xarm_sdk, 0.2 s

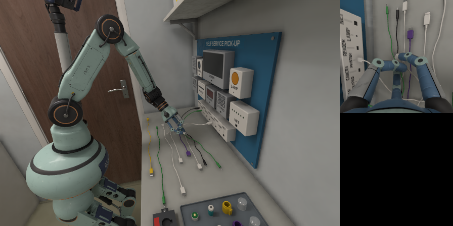R 469 20 105, 50 -44 -75, -60 44 -66, 17, tips 0 16 122, 9 9 147, -18 12 149. Base. Camera 319 -678 539, 12 90 -42, 98 -17 -9
arm.set_servo_cartesian([469.0, 19.9, 104.7, -138.3, -2.5, -128.6])
arm.set_gripper_position(105)
arm.move_thumb(0.0, 16.5, 121.9)
arm.move_index(9.1, 8.5, 146.6)
arm.move_middle(-17.8, 11.7, 148.9)
base.move(0.0, 0.0, 0.0)

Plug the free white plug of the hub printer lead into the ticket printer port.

arm.set_servo_cartesian([467.6, 58.0, 120.6, -139.2, 0.4, -121.6])
arm.set_gripper_position(14)
arm.move_thumb(0.0, 16.4, 121.9)
arm.move_index(-2.7, 7.1, 141.1)
arm.move_middle(-6.8, 10.3, 145.2)
base.move(-0.1, 0.0, 0.0)
